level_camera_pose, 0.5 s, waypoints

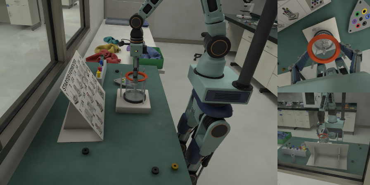R 22 469 984, 5 100 -2, 4 1 100, 118. Base. Camera 642, 4 50 87, 100 -8 0
R505617496505600498504501600118 B500500500

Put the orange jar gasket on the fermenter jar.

R505618496505600498504502600138
